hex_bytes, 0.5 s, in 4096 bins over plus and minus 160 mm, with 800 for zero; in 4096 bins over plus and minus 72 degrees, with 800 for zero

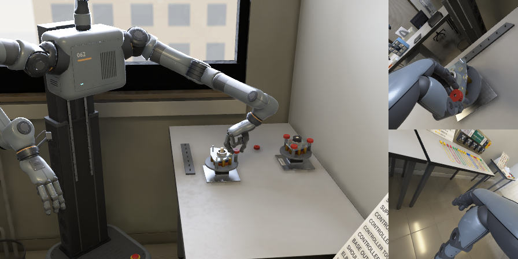R -431 725 1122, 0 100 0, 71 0 -71, 96, tips 17 -13 122, 29 106 123, 6 107 125, -18 107 121. L 178 768 1568, -1 100 -1, 100 1 8, 23, tips 17 -24 123, 25 -65 125, 6 -62 124, -13 -42 57. Base. Camera 883, 1 40 92, 100 -1 0

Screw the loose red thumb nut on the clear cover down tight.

80080080080080080000080080080080080080080080080080080080080380B7FD7F67FB27EA357FD83080380F7B780080078B8027FE81484D800800800
